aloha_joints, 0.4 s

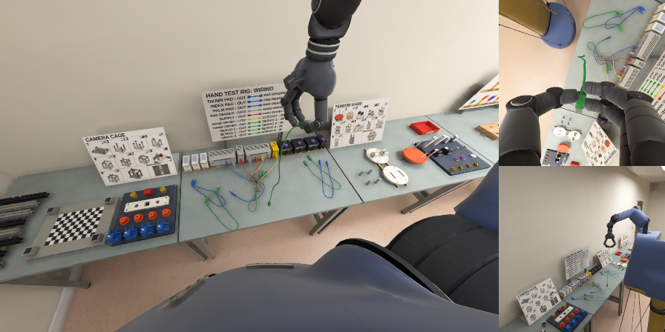R joints 146 49 -118 140 -74 34 160, 483 -249 563, 0 0 -100, 96 29 0, 6, tips 0 -16 158, 15 11 160, -15 14 160. Torso joints 866. Base. Head -12 52. Camera 129 -24 874, 60 -12 -79, -21 -98 0
[2.544, 0.861, -2.066, 2.445, -1.294, 0.598, 2.785, 0.04, 0.000, -0.016, 0.158, 0.015, 0.011, 0.160, -0.015, 0.014, 0.160, 0.866, 0.000, 0.000, 0.000, -0.208, 0.907]

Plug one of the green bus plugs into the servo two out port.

[2.568, 0.912, -2.162, 2.445, -1.306, 0.545, 2.742, 0.00, 0.000, -0.011, 0.156, 0.015, 0.007, 0.158, -0.015, 0.010, 0.158, 0.865, 0.000, 0.000, 0.000, -0.208, 0.907]
